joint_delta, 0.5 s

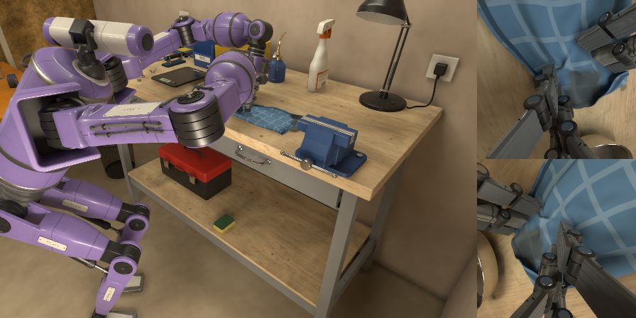R joints 132 57 -77 104 -73 58 77, 583 133 919, 5 56 -83, 0 -83 -56, 0. L joints 130 80 -79 89 120 -97 -3, 607 207 919, -22 -22 -95, -65 -69 31, 0. Torso joints 235. Camera 517 -917 1397, 5 83 -55, 100 -6 0

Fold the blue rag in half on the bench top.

R508494497526484491538501 L497500499501498503500500
